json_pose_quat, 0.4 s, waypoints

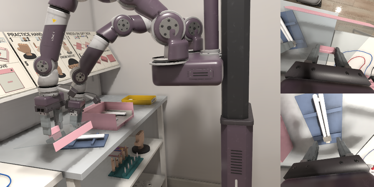R 502 152 78, 18 6 -98, -33 94 0, 60. L 450 343 143, 6 0 -100, 0 100 0, 49. Base. Camera -149 983 425, 37 -90 -22, -93 -36 -8
{"right": {"position": [0.502, 0.152, 0.078], "rotation": [0.095, -0.168, 0.981, 0.014], "gripper": 0.060}, "left": {"position": [0.450, 0.343, 0.143], "rotation": [0.028, 0.001, 1.000, 0.002], "gripper": 0.049}, "base": [0.000, 0.000, 0.000]}

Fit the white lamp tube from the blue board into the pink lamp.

{"right": {"position": [0.507, 0.152, 0.035], "rotation": [0.094, -0.164, 0.982, 0.017]}, "left": {"rotation": [0.027, 0.001, 1.000, 0.002], "gripper": 0.039}}
